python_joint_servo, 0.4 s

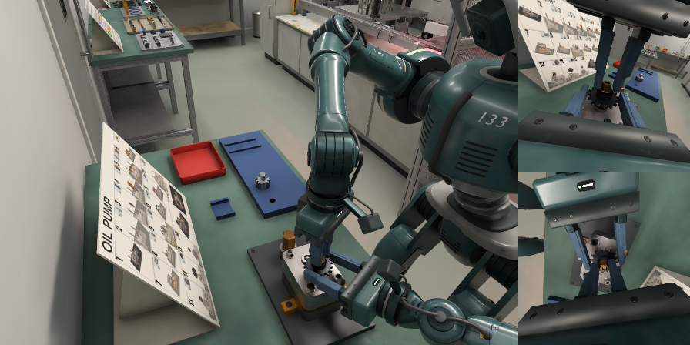R joints 121 -7 -121 71 -48 72 123, 468 76 144, 1 1 -100, 87 50 1, 19. L joints 62 63 -84 117 5 8 -117, 467 81 117, 45 -88 -13, -89 -45 -1, 54. Torso joints 370. Base. Camera 725 446 631, -29 -76 -57, -93 37 -2
right.servo_j([2.105, -0.118, -2.114, 1.244, -0.839, 1.248, 2.141])
right.gripper.move(0.019)
left.servo_j([1.079, 1.092, -1.472, 2.039, 0.094, 0.142, -2.049])
left.gripper.move(0.054)
torso.move(0.370)
base.move(0.000, 0.000, 0.000)

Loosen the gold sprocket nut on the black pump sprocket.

right.servo_j([2.143, -0.143, -2.174, 1.241, -0.761, 1.214, 2.546])
right.gripper.move(0.006)
left.gripper.move(0.045)
